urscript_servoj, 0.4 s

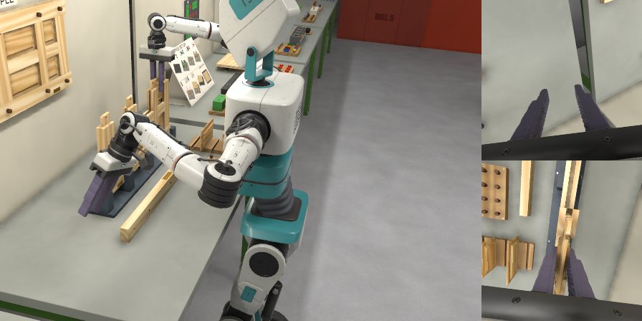R joints 120 41 -107 74 110 -100 122, 527 -296 286, 0 0 -100, 100 -1 0, 17. L joints 67 96 -53 126 74 -87 20, 402 485 214, 39 28 -88, 10 93 34, 47. Torso joints 396. Base. Camera -203 1496 939, 18 -88 -45, -97 -23 6
servoj([2.0972, 0.7222, -1.8645, 1.2957, 1.9247, -1.7397, 2.1223]) # right
rq_move(221) # right
servoj([1.1661, 1.6825, -0.9320, 2.1992, 1.2924, -1.5246, 0.3425]) # left
rq_move(162) # left
set_torso([0.396])
set_base([0.000, 0.000, 0.0000])

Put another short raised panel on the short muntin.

servoj([2.0735, 0.7442, -1.9006, 1.3442, 1.9184, -1.6745, 2.1346]) # right
rq_move(255) # right
servoj([1.1650, 1.6790, -0.9325, 2.1988, 1.2893, -1.5260, 0.3448]) # left
set_base([0.000, 0.000, -0.0002])
